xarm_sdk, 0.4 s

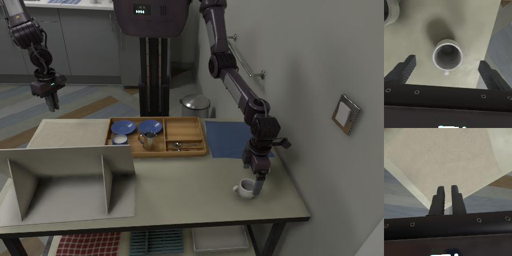R 286 -377 163, 0 0 -100, 87 -49 0, 11. L 604 343 92, 0 0 -100, 100 1 0, 110. Base. Camera 1239 42 758, -81 11 -58, 8 99 7
right.set_servo_cartesian([286.1, -376.9, 163.4, 180.0, -0.1, 60.7])
right.set_gripper_position(88)
left.set_servo_cartesian([603.6, 343.3, 91.8, -179.8, -0.1, 90.4])
left.set_gripper_position(850)
base.move(0.0, 0.0, 0.0)

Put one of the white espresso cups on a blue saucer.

right.set_servo_cartesian([286.2, -376.8, 163.4, 180.0, -0.1, 60.7])
left.set_servo_cartesian([602.5, 339.8, 70.4, -179.8, -0.1, 90.4])
base.move(0.0, -0.1, 0.0)
